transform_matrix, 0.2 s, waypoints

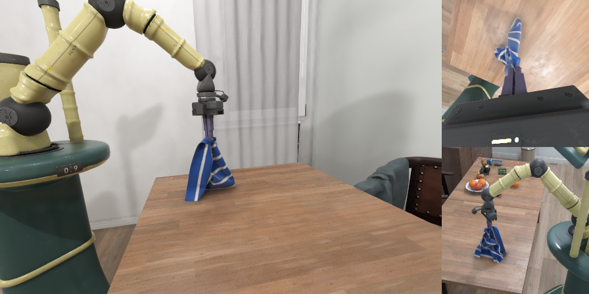R 392 419 235, 0 0 -100, 100 0 0, 2. Camera 847 -144 339, -57 80 -21, 82 57 -5
matrix: 0.000 1.000 -0.001 0.392 1.000 0.000 -0.001 0.419 -0.001 -0.001 -1.000 0.235; gripper: 0.002

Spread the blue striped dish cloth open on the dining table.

matrix: 0.000 1.000 -0.004 0.375 1.000 0.000 -0.004 0.416 -0.004 -0.004 -1.000 0.267; gripper: 0.000
